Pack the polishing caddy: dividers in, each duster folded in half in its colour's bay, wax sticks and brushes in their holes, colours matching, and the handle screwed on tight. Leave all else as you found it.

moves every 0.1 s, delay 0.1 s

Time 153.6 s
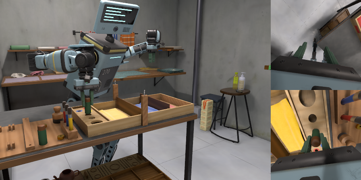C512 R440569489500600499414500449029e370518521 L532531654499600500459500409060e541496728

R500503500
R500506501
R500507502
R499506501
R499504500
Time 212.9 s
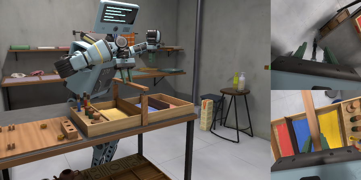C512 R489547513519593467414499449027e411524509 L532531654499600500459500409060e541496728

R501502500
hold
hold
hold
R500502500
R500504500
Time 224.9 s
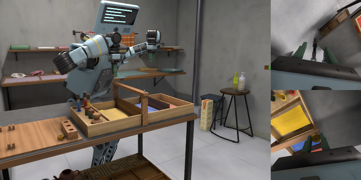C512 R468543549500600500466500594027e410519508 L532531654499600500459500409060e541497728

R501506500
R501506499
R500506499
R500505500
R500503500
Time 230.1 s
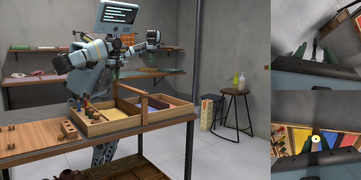C512 R469550549500600500570500571027e408521509 L531531654500600500459500409060e541496728

R501500500500548499500
R501500500500548499500
R501500500500548500500e498496499
R501500500500548500500
R500500500500548499500
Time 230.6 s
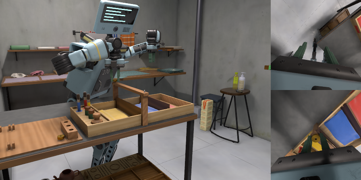C512 R469550549500600500599500488027e408520509 L531531654500600500459500409060e541497728

R500500500500547499500
R500500500500547500500
R500500500500548500500
R500500500500548500500
R500500500500548500500e498497500
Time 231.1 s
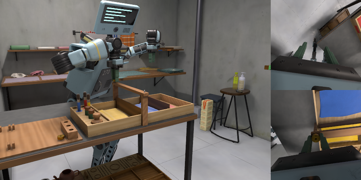C512 R469550549501600500551500414027e407520509 L532531654500600500459500409060e541497728

R500501500500548500500e497496500
R500501499500547500500
R500500499500547500500
R500500499500548500500
R500500499500548500500
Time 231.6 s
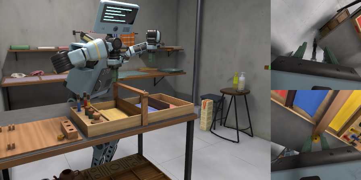C512 R469550548500600500464500407027e407518509 L532531654499600500459500409060e541496728

R500500499500548500500
R500500499500548500500
R500500499500548499500
R500500500500548499500e497496500
R500500500501547500500
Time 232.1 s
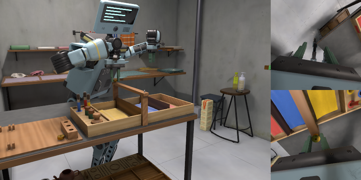C512 R469550548500600499404500471027e407519509 L532531654499600500459500409060e541496728

R500500500501544500500
R500500500500541500500
R500500500500533500500
R500499500500524500500
R500499500500513500500
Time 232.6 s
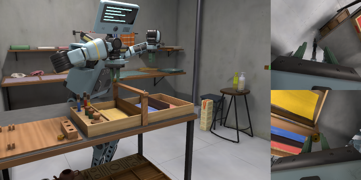C512 R468550548500600500412500547027e406518509 L532531654499600500459500409060e541496728

hold
hold
R500500500500500500514
R500500500500500500511
hold
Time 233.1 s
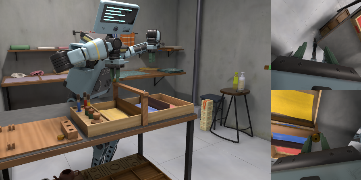C512 R468550548500600500418500557035e406518509 L532531654500600500459500409060e541496728

hold
hold
hold
R500500500500490500500
R500500500500479500500
R500500500500468500500
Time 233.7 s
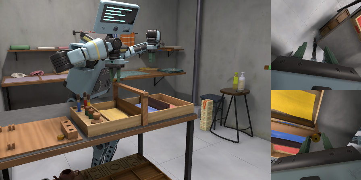C512 R468550548500600500412500548038e406518509 L532531654499600500459500409060e541496728

R500500500500460500500
R500500500500454500500e500498500
R500501500500450500500
R500500500500448500500
R500499500500448500500
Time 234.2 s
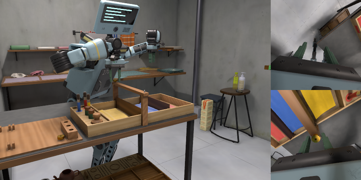C512 R469550548500600500405500468038e406518509 L532531654499600500459500409060e541497728

R500500500500448500500
R500500500500448499500
R500500500500448499500e498499500
R499500500499448500500e499498500
R500500500499449500500
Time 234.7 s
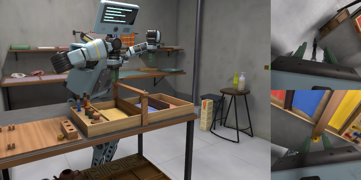C512 R469550548501600500475500403038e406519509 L532531654499600500459500409060e541497728

R500500500500449500500
R500500500500448500500
R500500500500448500500
R500501500500448500500
R500500500500448500500
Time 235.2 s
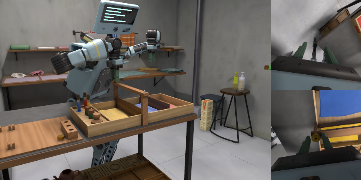C512 R469550548501600500567500425038e407519509 L532531654499600500459500409060e541496728

R500500500500448500500e500498500
R500500500500449500500
R500500500500449500500
R500500500500448500500
R500500500500448500500
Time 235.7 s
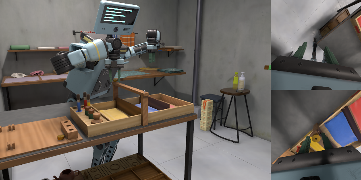C512 R469550549500600500599499514038e407520509 L532531654500600500459500409060e541497728

R500500500500448500500
R500500500500448500500e500499500
R500500500499449500500
R500500500499449500500
R500500500500449500500
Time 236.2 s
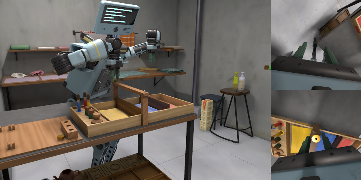C512 R468550549500600500543500590038e407520509 L532531654499600500459500409060e541497728

R500500499500451500500
R500500499500456500500
R500500500500465500500
R500500500500474500500e499498500
R500500500500486500500
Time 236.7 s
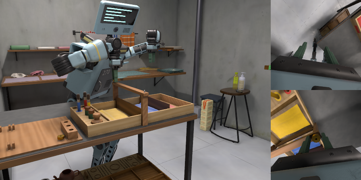C512 R468550548500600500465500594038e408522509 L532531654500600500459500409060e541497728

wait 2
R500500500500500500500
hold
R500500500500500500496
hold
R500500501
R500500501500500500496
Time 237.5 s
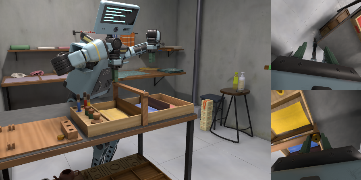C512 R468550548500600501458500591034e407521509 L532531654499600500459500409060e541497728

hold
R500500500500500500496
hold
R500500500500500500496
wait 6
R500500500500509500500
